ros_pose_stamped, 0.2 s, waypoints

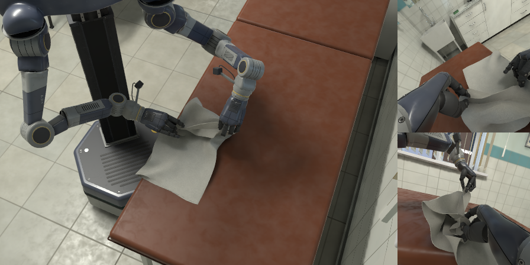R 281 190 738, 17 66 -73, 75 40 53, 0, tips 20 61 117, 21 76 125, 5 39 121, -13 53 121, -28 103 103. L 420 320 841, -10 -10 -99, -73 68 0, 2, tips 13 -39 122, 23 -50 126, 4 -61 123, -14 -50 123, -27 -49 109. Camera 1214 -85 2073, -53 21 -82, 36 93 0
right_pose: {position: {x: 0.2811, y: 0.1896, z: 0.7384}, orientation: {x: -0.416, y: -0.831, z: -0.359, w: 0.080}}
right_gripper: {position: 0.0000}
right_thumb: {thumb_x: 0.0203, thumb_y: 0.0609, thumb_z: 0.1170}
right_index: {index_x: 0.0206, index_y: 0.0763, index_z: 0.1251}
right_middle: {middle_x: 0.0046, middle_y: 0.0393, middle_z: 0.1213}
right_ring: {ring_x: -0.0127, ring_y: 0.0530, ring_z: 0.1210}
right_little: {little_x: -0.0283, little_y: 0.1028, little_z: 0.1031}
left_pose: {position: {x: 0.4198, y: 0.3198, z: 0.8408}, orientation: {x: 0.398, y: -0.915, z: 0.027, w: 0.064}}
left_gripper: {position: 0.0018}
left_thumb: {thumb_x: 0.0133, thumb_y: -0.0389, thumb_z: 0.1221}
left_index: {index_x: 0.0227, index_y: -0.0505, index_z: 0.1258}
left_middle: {middle_x: 0.0038, middle_y: -0.0609, middle_z: 0.1229}
left_ring: {ring_x: -0.0136, ring_y: -0.0501, ring_z: 0.1228}
left_little: {little_x: -0.0272, little_y: -0.0491, little_z: 0.1090}

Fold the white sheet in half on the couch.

right_pose: {position: {x: 0.2823, y: 0.1859, z: 0.7287}, orientation: {x: -0.416, y: -0.833, z: -0.354, w: 0.084}}
right_thumb: {thumb_x: 0.0193, thumb_y: 0.0719, thumb_z: 0.1090}
right_index: {index_x: 0.0202, index_y: 0.0611, index_z: 0.1222}
right_middle: {middle_x: 0.0050, middle_y: 0.0375, middle_z: 0.1205}
right_ring: {ring_x: -0.0116, ring_y: 0.0514, ring_z: 0.1200}
right_little: {little_x: -0.0282, little_y: 0.1030, little_z: 0.1029}
left_pose: {position: {x: 0.4233, y: 0.3187, z: 0.8391}, orientation: {x: 0.398, y: -0.915, z: 0.027, w: 0.064}}
left_gripper: {position: 0.0005}
left_thumb: {thumb_x: 0.0180, thumb_y: -0.0639, thumb_z: 0.1095}
left_index: {index_x: 0.0186, index_y: -0.0296, index_z: 0.1157}
left_middle: {middle_x: 0.0041, middle_y: -0.0598, middle_z: 0.1224}
left_ring: {ring_x: -0.0127, ring_y: -0.0479, ring_z: 0.1217}
left_little: {little_x: -0.0280, little_y: -0.0498, little_z: 0.1090}
